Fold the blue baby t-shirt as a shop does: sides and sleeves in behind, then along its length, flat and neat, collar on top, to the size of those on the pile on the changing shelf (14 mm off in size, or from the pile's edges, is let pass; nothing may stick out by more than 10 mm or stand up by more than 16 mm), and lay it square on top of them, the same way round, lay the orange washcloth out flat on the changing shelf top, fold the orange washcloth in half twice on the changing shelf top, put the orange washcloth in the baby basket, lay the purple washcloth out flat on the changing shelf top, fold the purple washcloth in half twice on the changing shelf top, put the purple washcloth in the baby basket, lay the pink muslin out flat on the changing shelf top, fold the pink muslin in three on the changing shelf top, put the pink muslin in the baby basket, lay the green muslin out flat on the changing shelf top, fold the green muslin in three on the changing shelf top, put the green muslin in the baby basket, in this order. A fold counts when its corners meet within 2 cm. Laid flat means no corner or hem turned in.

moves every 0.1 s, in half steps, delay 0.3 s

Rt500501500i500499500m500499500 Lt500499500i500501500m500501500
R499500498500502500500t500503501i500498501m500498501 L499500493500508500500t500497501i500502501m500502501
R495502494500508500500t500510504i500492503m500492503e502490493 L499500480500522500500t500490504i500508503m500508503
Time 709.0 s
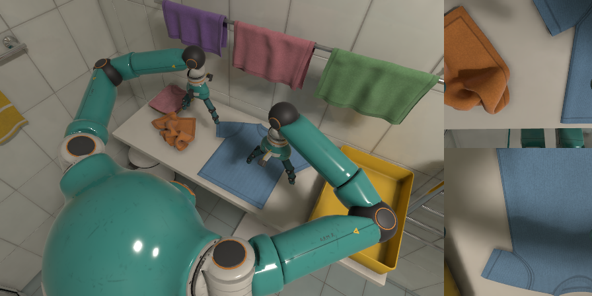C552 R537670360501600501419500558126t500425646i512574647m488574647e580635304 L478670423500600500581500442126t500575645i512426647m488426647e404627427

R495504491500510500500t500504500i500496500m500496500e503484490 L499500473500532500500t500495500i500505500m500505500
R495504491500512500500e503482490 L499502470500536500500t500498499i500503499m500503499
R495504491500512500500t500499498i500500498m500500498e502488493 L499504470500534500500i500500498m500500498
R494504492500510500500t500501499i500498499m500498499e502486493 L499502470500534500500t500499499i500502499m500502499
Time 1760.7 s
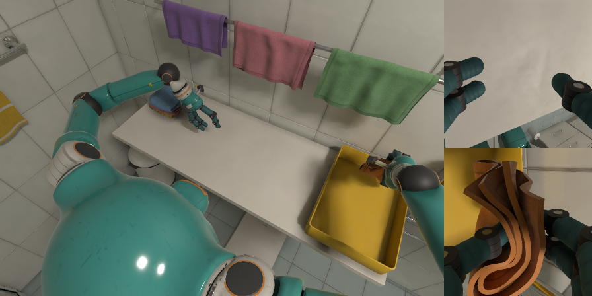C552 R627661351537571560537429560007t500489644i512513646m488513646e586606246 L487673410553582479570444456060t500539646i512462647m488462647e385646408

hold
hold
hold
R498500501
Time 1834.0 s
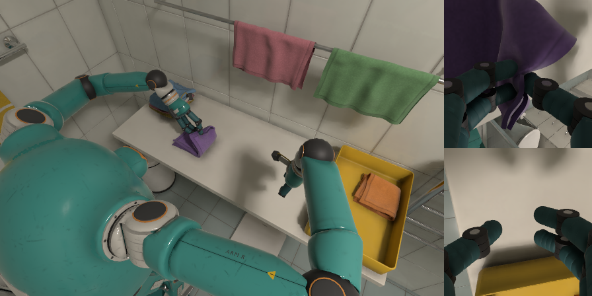C552 R548670346495597524555483582028t500477646i512522647m488522647e535602260 L476678406556575464565434463001t500510645i512492645m488492645e370651439

L494502502498500494500
L476502514494500489500
L462504523493500488500
L458504528494500489500
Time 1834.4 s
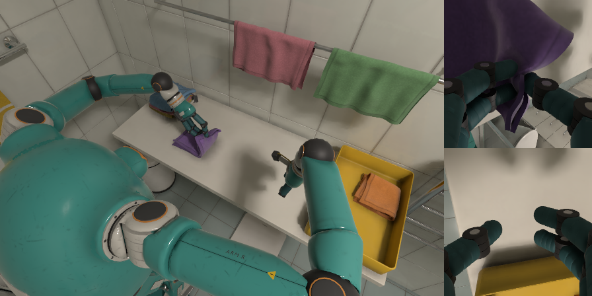C552 R548670346495597524555483582028t500477646i512522647m488522647e535602260 L481678403557574464564433464001t500510645i512492645m488492645e376652439

L463508524495500494500m500508497
L471510518
L476514514
L477516513
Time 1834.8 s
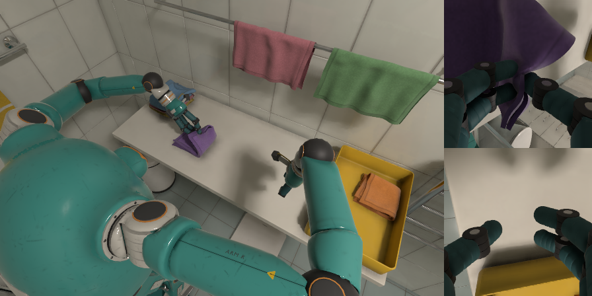C552 R548670346495597524555483582028t500477646i512522647m488522647e535602260 L473679408562568461559426467001t500510645i512492645m488492645e365655438

L478520515
L480522513
L483524511501500502500
L485522510502500503500
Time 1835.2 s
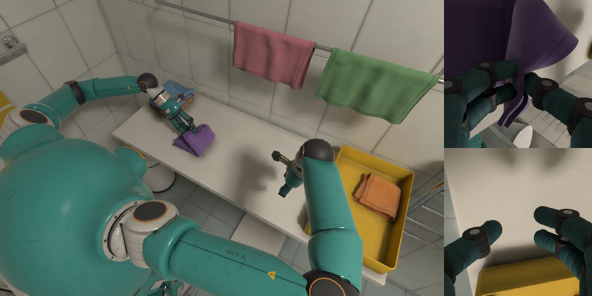C552 R548670346495597524555483582028t500477646i512522647m488522647e535602260 L468682411563567460559426467001t500510645i512492645m488492645e358656437

L486524508504500505500
L488524507
L492516503
hold
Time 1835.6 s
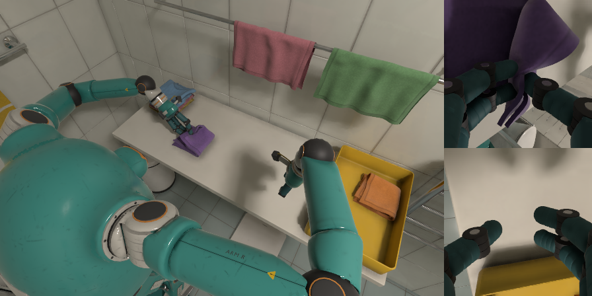C552 R548670346495597524555483582028t500477646i512522647m488522647e535602260 L464687413562568461560427467001t500510645i512492645m488492645e354657436

hold
hold
L497502502504502505500
L494504505506502508500
L492506506506500508500
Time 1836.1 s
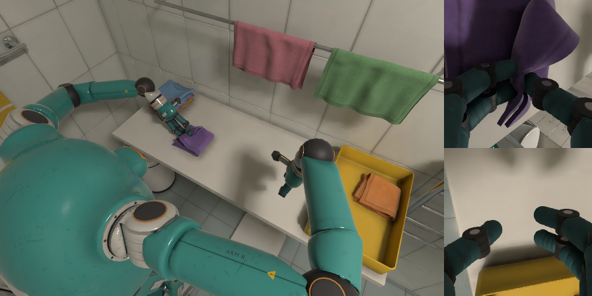C552 R548670346495597524555483582028t500477646i512522647m488522647e535602260 L463690414561569462560428466001t500510645i512492645m488492645e352657435

L492504503505502506500
L494502502
L498500501501500502500
hold
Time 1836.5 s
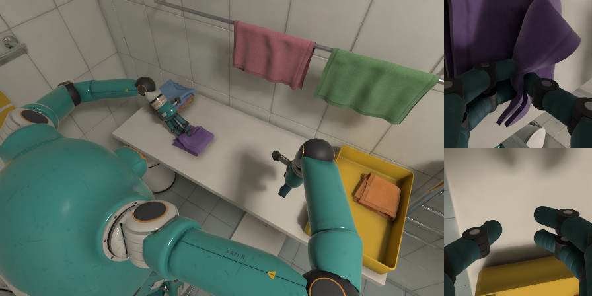C552 R548670346495597524555483582028t500477646i512522647m488522647e535602260 L462691415557573464563432463001t500510645i512492646m488492645e353655436

L500500500
L500502500501500502500
L500500500506500508500t500490496i500506498m500506498
L500498500510502515500t500500499i500498500m500498500
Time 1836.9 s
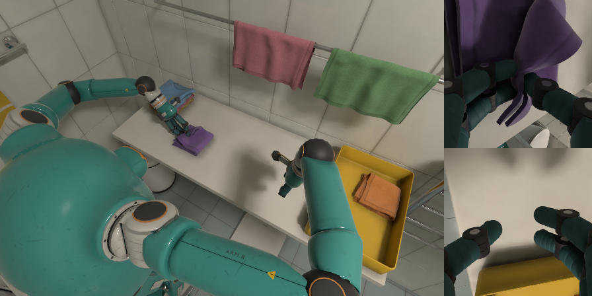C552 R548670346495597524555483582028t500477646i512522647m488522647e535602260 L461691415556574464564433462001t500510645i512492646m488492645e353655436

L501496502513502520500t500506501i500494501m500493502
L501498502515500522500
L500498500515500522500t500510501i500490501m500490501
L498498501513502520500t500505500i500495500m500496500
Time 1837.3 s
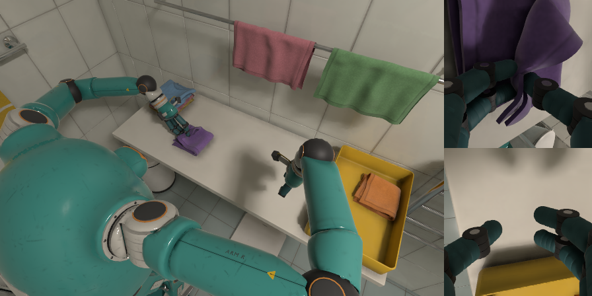C552 R548670346495597524555483582028t500477646i512522647m488522647e535602260 L461691415550580468568440458004t500511645i512490646m488491646e358652438

L495498504512502521500t500504500i500495500m500495500
L489498506512500521500t500502500
L483498508515500522500
L480498511515500522500t500502500i500498500m500498500
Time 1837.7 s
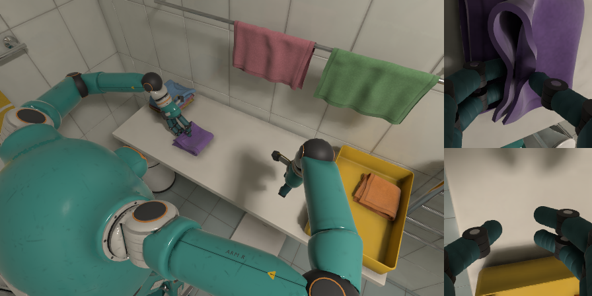C552 R548670346495597524555483582028t500477646i512522647m488522647e535602260 L460691416537590477576456452020t500519646i512482647m488482647e366647440

L479498512512500521500i500499500
L479498512512500521500i500499500
L480498511510500515500
L485498510506500511500t500501500i500499500m500499500
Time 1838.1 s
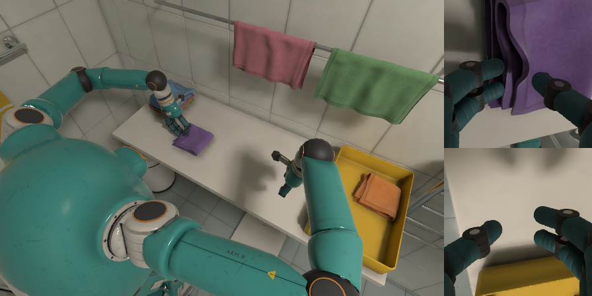C552 R548670346495597524555483582028t500477646i512522647m488522647e535602260 L456691418522597486582474448025t500522646i512479647m488480647e371642442

L485500510505500509500
L485498510505500509500
hold
hold
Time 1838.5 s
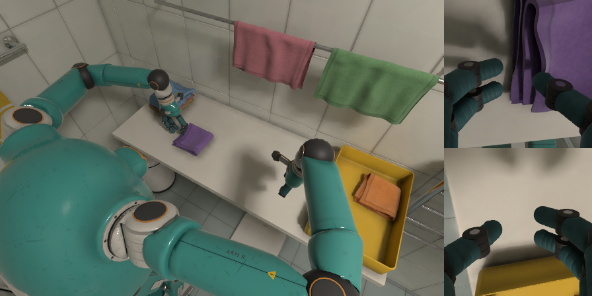C552 R548670346495597524555483582028t500477646i512522647m488522647e535602260 L452691421511599492584486447027t500523646i512479647m488479647e372640442

hold
L503494488506500508500
L504486473511500517500
L508486468513500520500
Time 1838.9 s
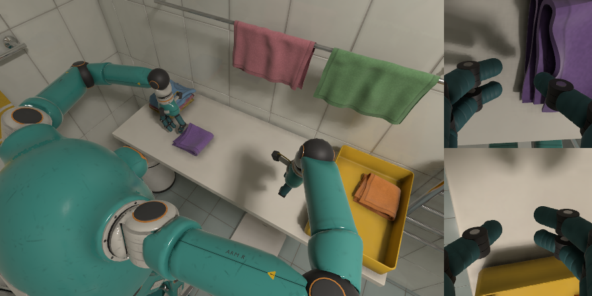C552 R548670346495597524555483582028t500477646i512522647m488522647e535602260 L450690422508599494584490447028t500523646i512478647m488478647e372639442

L506492469512500518500
L505498471509500518500e555480492
L505502471509500518500e555470492
L506504472510500515500e551470490
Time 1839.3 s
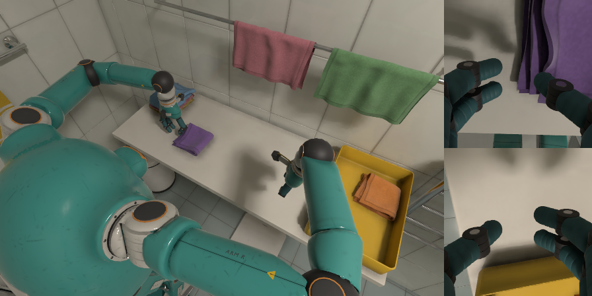C552 R548670346495597524555483582028t500477646i512522647m488522647e535602260 L451688417497600502585503447028t500523646i512478647m488478647e384636441

L504508476508500514500e544478488
L501510489505500509500e528484493
L500512497e510490497
L500514500
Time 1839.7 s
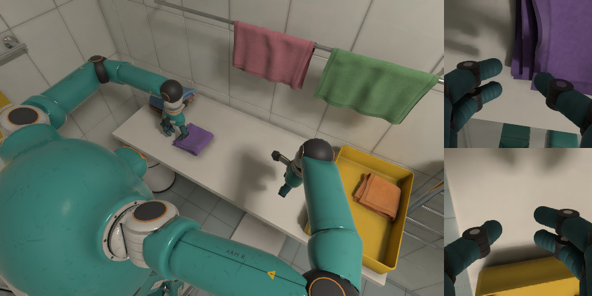C552 R548670346495597524555483582028t500477646i512522647m488522647e535602260 L452689411485598509583518447028t500523646i512478647m488478647e394630439

L500512500
L499516498
L500510500
hold
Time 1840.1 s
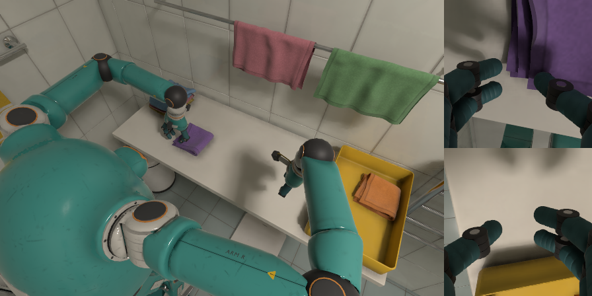C552 R548670346495597524555483582028t500477646i512522647m488522647e535602260 L452691410482598511583521448028t500523646i512478647m488478647e395630439

L498502501
L497500502
L497500505
L495500507
